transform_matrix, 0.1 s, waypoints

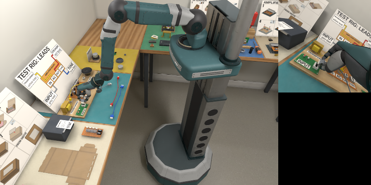R 660 -39 861, 27 13 -95, 93 -31 22, 7, tips 15 31 124, 16 61 125, 7 45 63. Base. Camera 425 836 1711, -9 -72 -69, -99 14 -2
matrix: 0.264 0.925 0.272 0.660 0.943 -0.307 0.130 -0.039 0.204 0.222 -0.953 0.861; gripper: 0.007; thumb: 0.015 0.031 0.124; index: 0.016 0.061 0.125; middle: 0.007 0.045 0.063
base: 0.000 0.000 0.000

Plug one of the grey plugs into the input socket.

matrix: 0.265 0.925 0.272 0.660 0.943 -0.308 0.129 -0.039 0.203 0.222 -0.954 0.861; gripper: 0.000; thumb: 0.017 0.042 0.121; index: 0.017 0.052 0.123
